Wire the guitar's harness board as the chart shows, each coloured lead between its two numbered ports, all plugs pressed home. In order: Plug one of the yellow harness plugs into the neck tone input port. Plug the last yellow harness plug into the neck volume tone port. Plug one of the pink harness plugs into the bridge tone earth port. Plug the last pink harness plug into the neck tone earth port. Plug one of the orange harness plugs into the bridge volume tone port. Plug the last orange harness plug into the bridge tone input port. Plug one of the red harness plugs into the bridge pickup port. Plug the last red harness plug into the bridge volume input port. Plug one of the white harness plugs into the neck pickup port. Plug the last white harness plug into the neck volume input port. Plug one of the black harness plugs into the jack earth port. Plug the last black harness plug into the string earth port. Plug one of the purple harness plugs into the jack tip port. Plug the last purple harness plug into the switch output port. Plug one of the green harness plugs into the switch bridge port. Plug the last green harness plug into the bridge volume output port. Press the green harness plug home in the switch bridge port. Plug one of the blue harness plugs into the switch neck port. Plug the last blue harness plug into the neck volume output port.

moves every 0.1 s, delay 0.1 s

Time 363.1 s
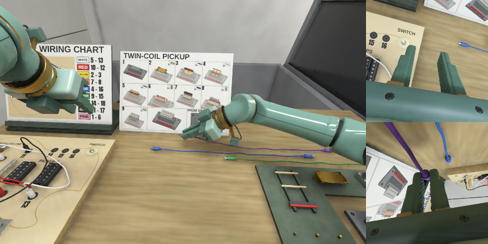C534 R503593367422559522481511402010e599559306 L444554340502579561600500497032e388524260 E486534

R500474497510493496500
R500473496511492495500
R500472496512491494500
R500472496513491494500
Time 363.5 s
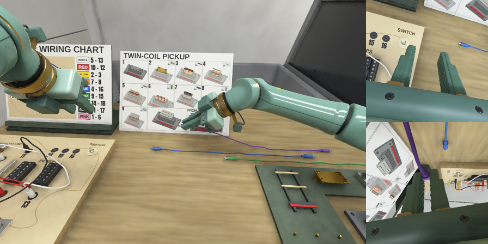C534 R503582366424561522493526404010e599553307 L444554340502579561600500497032e388524260 E486534

R500472495513491494500
R501472495514491493500
R500473495514491493500
R499473495513491493500
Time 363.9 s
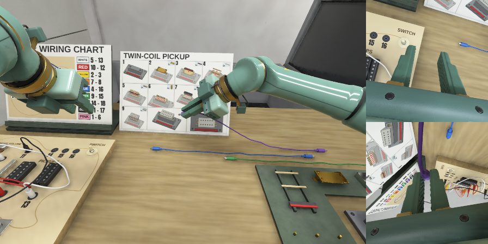C534 R503570364427564525509546411010e600546307 L444554340502579561600500497032e388524260 E486534

R499473495513491492500e498479500
R499473494514491492500
R499473494514491492500
R499473494514491492500
